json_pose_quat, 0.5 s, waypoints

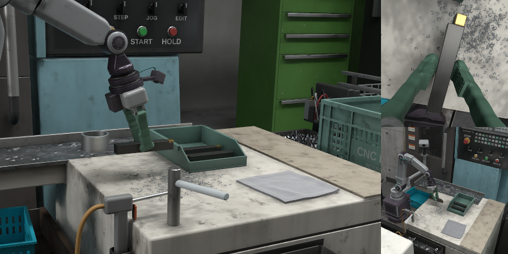R 400 14 879, 30 0 -95, 0 -100 0, 19. Camera -39 -1016 1169, 46 86 -22, 89 -46 3
{"arm": {"position": [0.400, 0.014, 0.879], "rotation": [0.000, 0.988, -0.002, 0.152], "gripper": 0.019}}

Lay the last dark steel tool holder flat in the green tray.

{"arm": {"position": [0.545, 0.138, 0.894], "rotation": [0.000, 0.988, -0.002, 0.154], "gripper": 0.000}}
